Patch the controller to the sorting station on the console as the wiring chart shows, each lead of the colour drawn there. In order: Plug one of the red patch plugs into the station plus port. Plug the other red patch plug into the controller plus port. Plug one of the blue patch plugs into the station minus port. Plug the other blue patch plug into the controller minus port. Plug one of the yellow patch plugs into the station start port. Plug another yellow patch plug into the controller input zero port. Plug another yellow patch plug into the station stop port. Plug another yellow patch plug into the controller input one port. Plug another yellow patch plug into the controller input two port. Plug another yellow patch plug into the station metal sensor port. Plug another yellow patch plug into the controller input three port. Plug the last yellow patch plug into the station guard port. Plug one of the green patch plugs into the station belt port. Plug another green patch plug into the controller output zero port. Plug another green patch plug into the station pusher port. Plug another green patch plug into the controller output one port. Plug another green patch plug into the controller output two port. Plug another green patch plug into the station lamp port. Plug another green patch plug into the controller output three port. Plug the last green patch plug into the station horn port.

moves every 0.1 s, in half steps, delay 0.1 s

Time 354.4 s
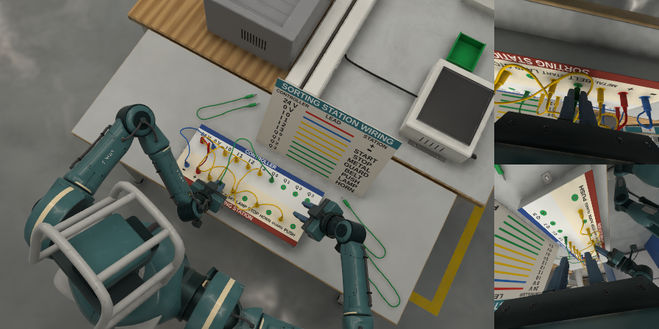C574 R541824310452577543433500425030e560768213 L481859338536576554417500556010e428775360

L497512501
L497514501
L499516502
L499518502
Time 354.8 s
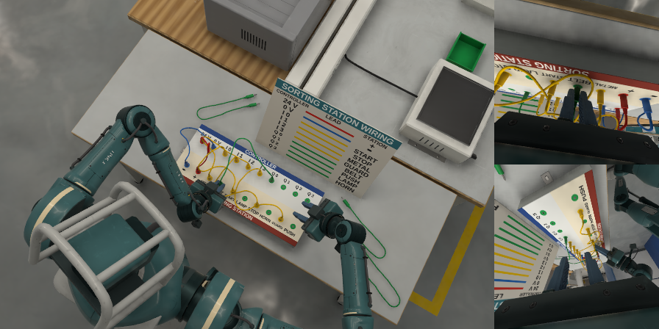C574 R541824310452577543433500425030e560768213 L481860338537576554417500556010e428776360

L499518502e491518501
Le490518503
hold
hold
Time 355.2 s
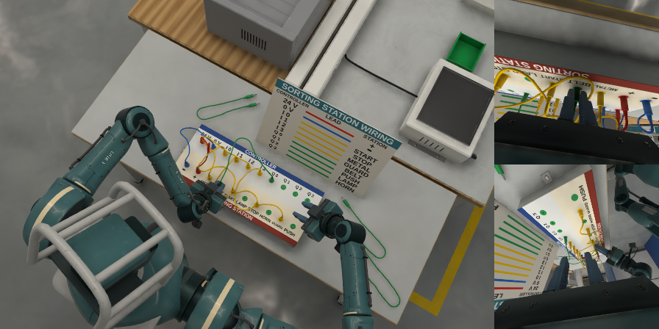C574 R541824310452577543433500425030e560768213 L481861338537575554417500556010e427778360

hold
L499510502
L499506502
L499500502
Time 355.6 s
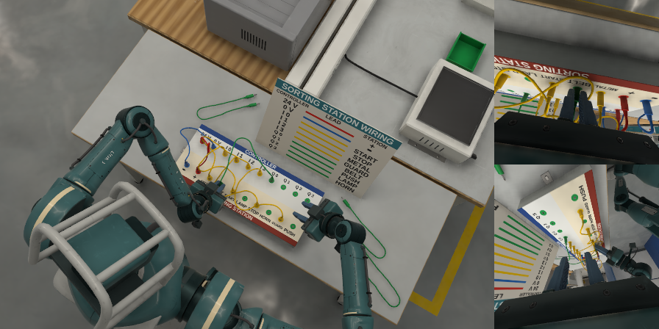C574 R541824310452577543433500425030e560768213 L481861338537576554417500556010e427778360

L499498502
L497496501
hold
hold
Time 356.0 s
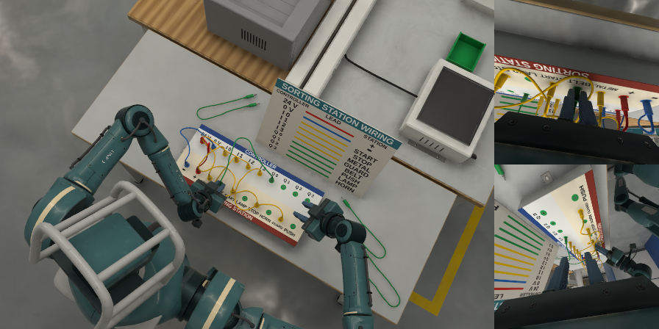C574 R541824310452577543433500425030e560768213 L481861338536577553418500557010e426777361

L499498502502500501514
hold
hold
hold
hold
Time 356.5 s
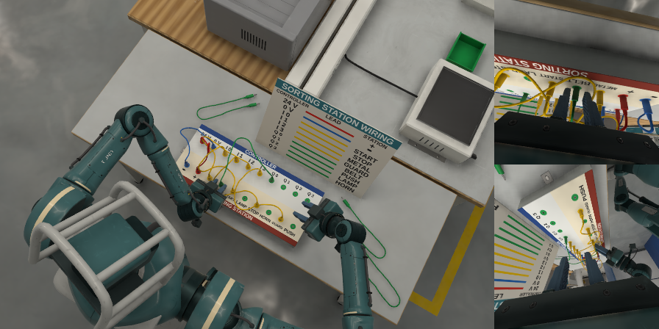C574 R541824310452577543433500425030e560768213 L481861338536576553418500557024e426777361

hold
hold
L497496497
L495490492
L490480486498500499500
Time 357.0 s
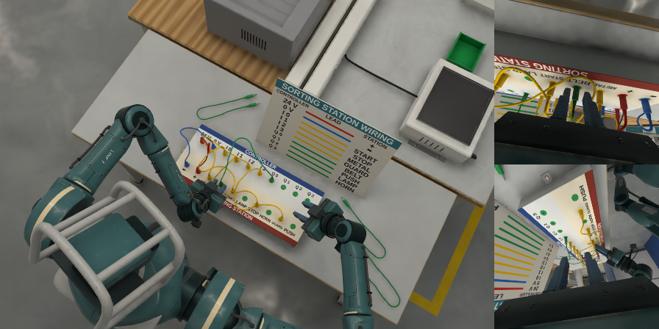C574 R541824310452577543433500425030e560768213 L480860338536576553418499557024e427777361

L486472482
L481460478497498501500e499476504
L476450474494498504500e499468504
L472442477489496507500e484462513
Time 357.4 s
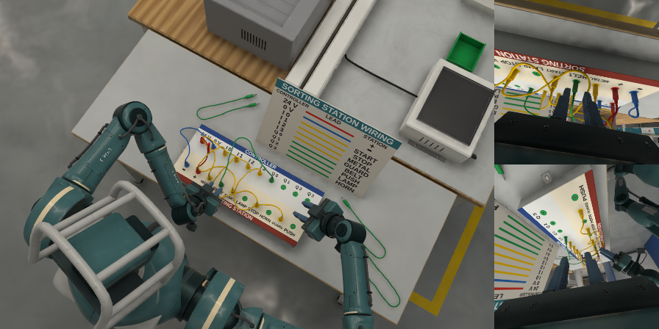C574 R541823310452577543433500425030e560768213 L477852333536578552417500556024e426774361

L464440487484492509500e470460518
L454446502481488510500
L443458515478484513500
L434468528476480512500
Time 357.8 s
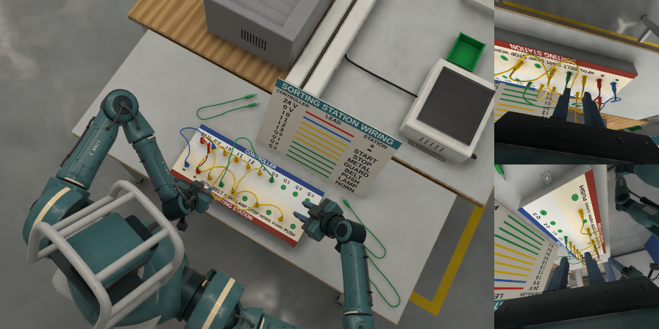C574 R541824310452577543433500425030e560767214 L468840331527586544414501550024e419765365

L425474540476478512500
L422480543474476512500e385472523
L424482542474476512500e384474514
L426484543475476510500e379482503
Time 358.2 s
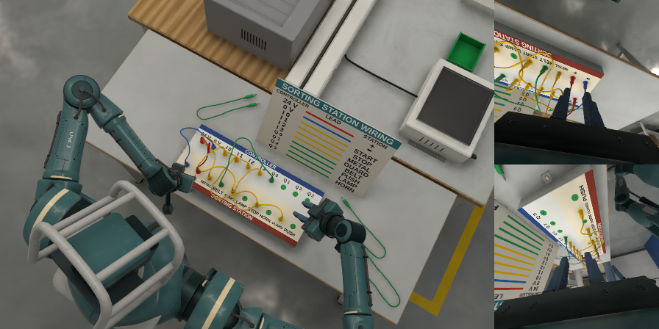C574 R541824310452577543433500425030e560767213 L452835340513595530406502534024e397759372

L426484543474476507500e374488493
L429486541474476507500e382494485
L434484544474476507500e395496477
L446490546476474506500
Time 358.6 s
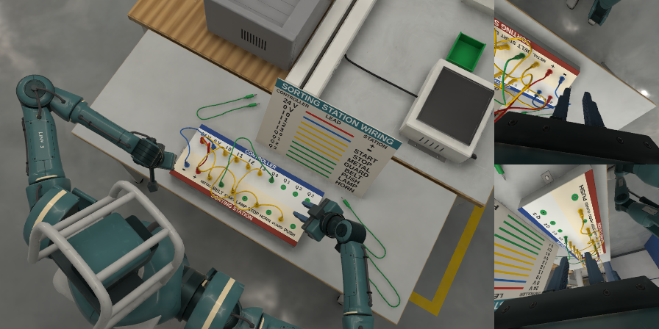C574 R541823310452577543433500425030e560767213 L436831349504599512401502517024e370757370

L459496551478472502500
L473502554480470501500
L485506556482468502500
L494508560483468500500
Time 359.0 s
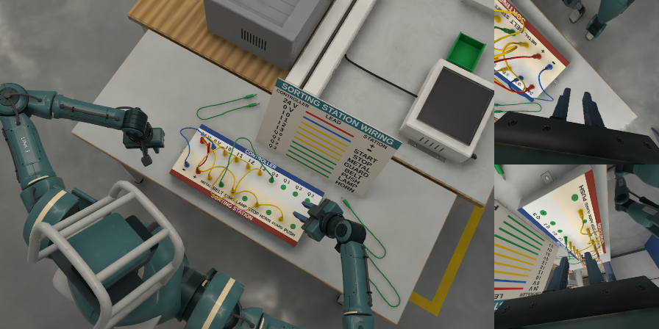C574 R541824310452577543433500425030e560767213 L428831362502600494400502492024e354758365

L496510561482468497500
L497510559482468497500
L498510557484470496500
L500508558485470494500
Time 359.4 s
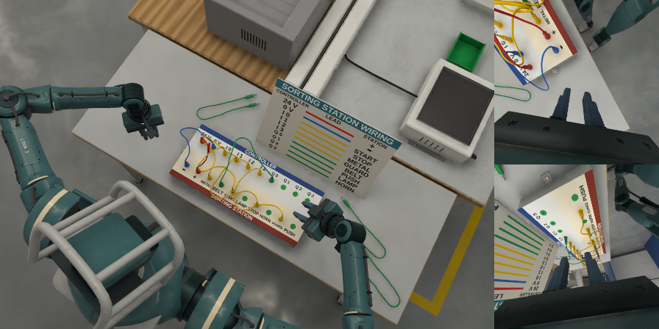C574 R541824310452577543433500425030e560767213 L427833375508598482405501468024e353761364

L500508558485468494500
L499508559486468492500
L496508561486468491500e506506502
L496508561485468490500
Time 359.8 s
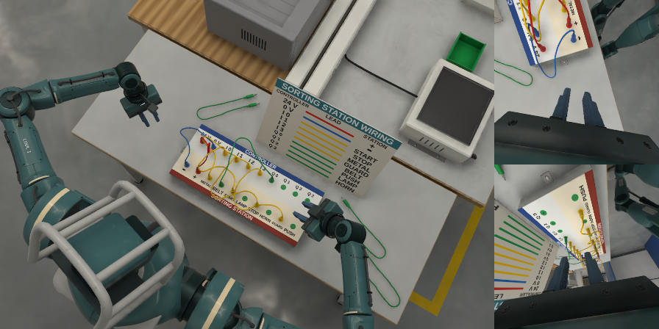C574 R541824310452577543433500425030e560767213 L426835386517595474414502449024e353763365

L500508562485468490500
L501508560487468489500
L501506560489468489500
L502506563490468488500
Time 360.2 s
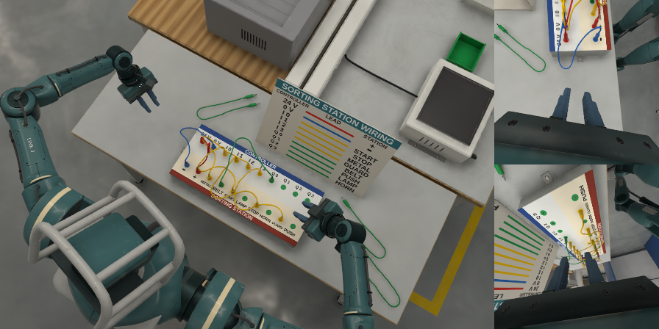C574 R541824310452577543433500425030e560767213 L425836400532590470429501429024e356766366

L502508563490468488500
L501508558490472488500
L501508549492476488500
L499506536495482492500
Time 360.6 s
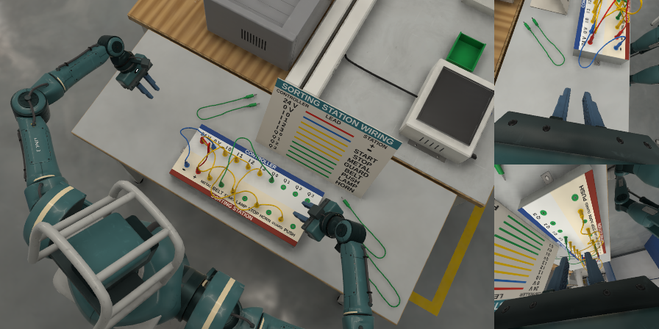C574 R541824310452577543433500425030e560767213 L425838413546584471447501415024e360771367

L500502523498488495500
L500500511
hold
hold
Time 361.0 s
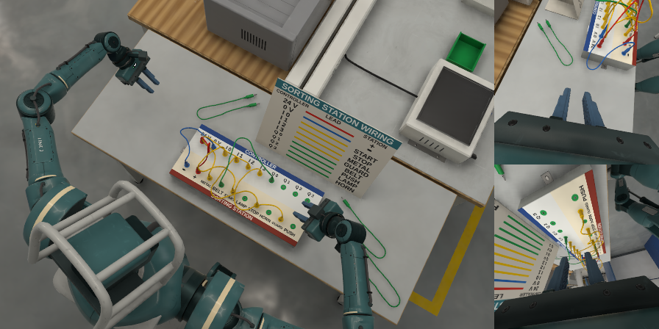C574 R541824310452577543433500425030e560767213 L425838417551582473453501412024e362773368

hold
L500500500500498500500 B501496500
B503491500
B505484500
B507478500
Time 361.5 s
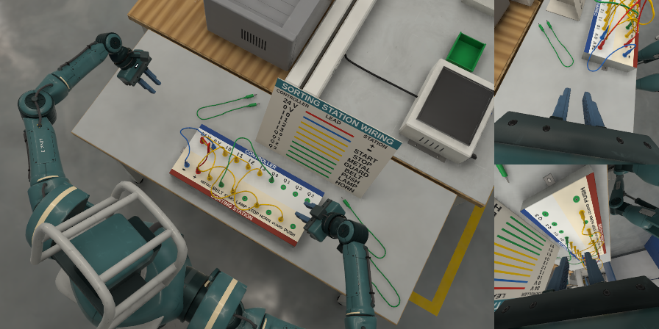C574 R543824310452577543433500425030e562767213 L427838416552582474454501411024e364773368

B509473499
B511470499
B511468500
B511466500
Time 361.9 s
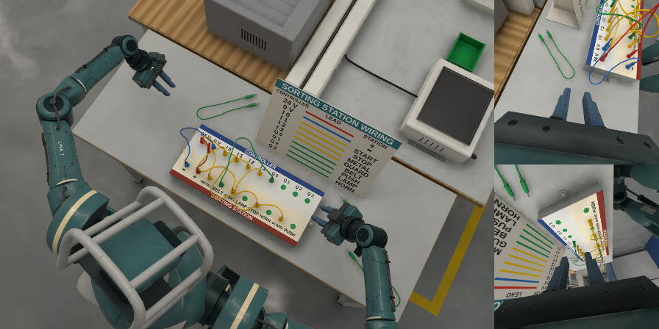C574 R556824307452577543433500426030e573767211 L440838414551582474454501411024e375773366

B512465499
B512466499
B510469500
B509473500
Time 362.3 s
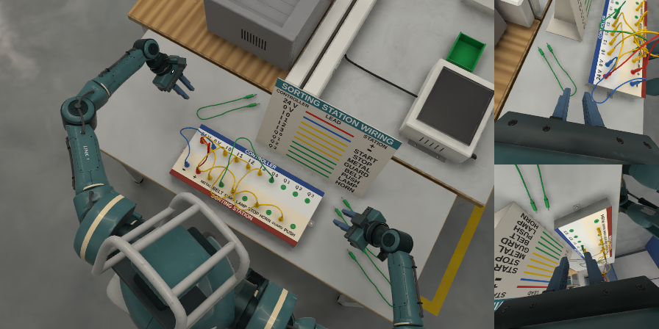C574 R574824304452577543433500426030e592767207 L458839411551582474454501411024e395773362

B508477500
B506482500
B504488500
hold
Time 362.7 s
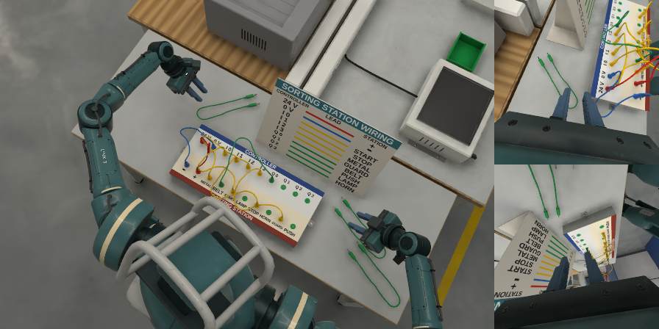C574 R582824302452577543433500426030e600767205 L466839409551582474454501411024e402773360

hold
hold
hold
hold
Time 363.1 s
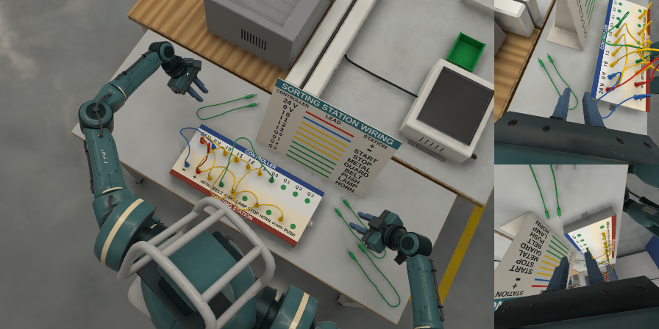C574 R582824302452577543433500426030e601767205 L466839409551582474454501411024e403773360

hold
hold
R500500500500500500519 L506504500501496498507
L516510502499492497500
L530518505498486495500
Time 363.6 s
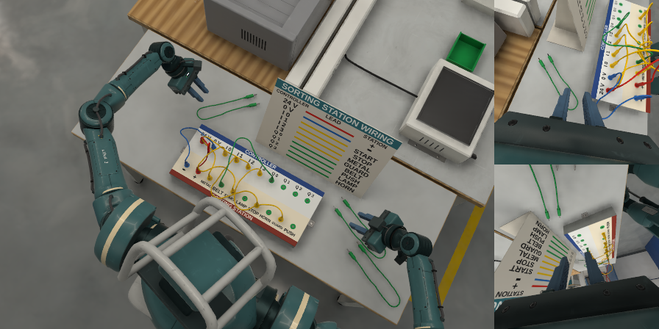C574 R582824302452577543433500426035e601767205 L467839409552582474455501411028e403773360

L543526510497480492500
L556532510497476490500
L564534511497472490500
L566536512498470489500
